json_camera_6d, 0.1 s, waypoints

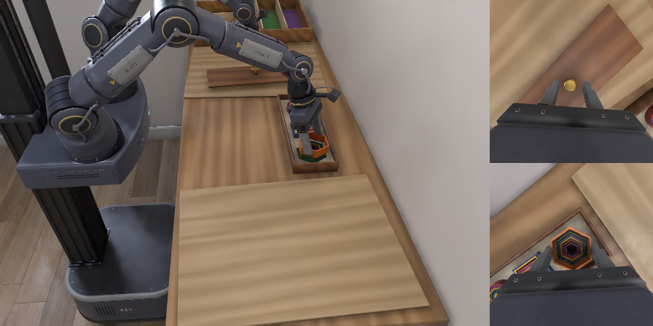R 189 -60 1089, 29 79 54, -44 61 -66, 74. L 39 -357 1411, 19 59 79, 73 45 -51, 46. Base. Camera 750, -1 -74 -67
{"right": {"position": [0.189, -0.060, 1.089], "rotation": [0.851, 0.050, -0.523, -0.440, 0.609, -0.660], "gripper": 0.074}, "left": {"position": [0.039, -0.357, 1.411], "rotation": [0.655, -0.672, 0.346, 0.732, 0.450, -0.511], "gripper": 0.046}, "base": [0.000, 0.000, 0.000]}

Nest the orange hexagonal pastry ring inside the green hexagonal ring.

{"right": {"position": [0.188, -0.056, 1.095], "rotation": [0.851, 0.049, -0.523, -0.440, 0.609, -0.660], "gripper": 0.069}, "left": {"position": [0.038, -0.351, 1.415], "rotation": [0.655, -0.672, 0.347, 0.732, 0.450, -0.511], "gripper": 0.046}, "base": [0.000, 0.001, 0.000]}
